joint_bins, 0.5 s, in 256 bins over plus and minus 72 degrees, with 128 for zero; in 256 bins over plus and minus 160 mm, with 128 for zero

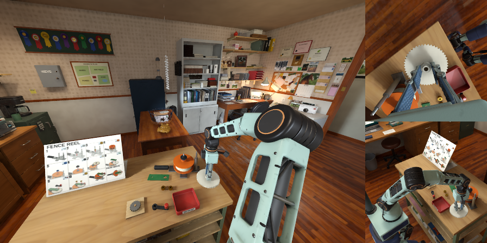R joints 70 37 50 102 -34 57 -71, 441 -261 110, 0 0 -100, -91 42 0, 31. Torso joints 330. Camera 5 97 683, 84 -37 -39, -40 -92 0

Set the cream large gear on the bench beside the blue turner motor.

122 137 119 132 120 116 133 36 128
